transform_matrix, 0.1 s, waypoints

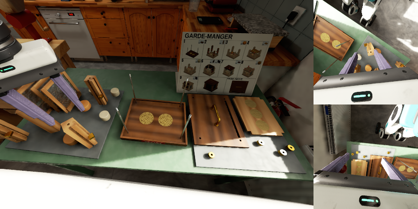R 260 -403 294, 0 0 -100, 0 100 0, 128. L 290 269 234, 0 -1 -100, -68 74 0, 64. Base. Head 6 53. Camera 144 8 496, 60 6 -80, 10 -99 0
right matrix: -1.000 0.001 0.001 0.260 0.001 1.000 0.002 -0.403 -0.001 0.002 -1.000 0.294; gripper: 0.128
left matrix: -0.737 -0.675 -0.002 0.290 -0.675 0.737 -0.007 0.269 0.006 -0.004 -1.000 0.234; gripper: 0.064
base: 0.000 0.000 0.000
head: 0.100 0.919

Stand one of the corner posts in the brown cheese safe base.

right matrix: -1.000 0.001 0.000 0.260 0.001 1.000 0.001 -0.404 0.000 0.001 -1.000 0.294
left matrix: -0.707 -0.707 -0.003 0.287 -0.707 0.707 0.001 0.288 0.001 0.003 -1.000 0.220
base: 0.000 0.000 0.001
head: 0.086 0.917
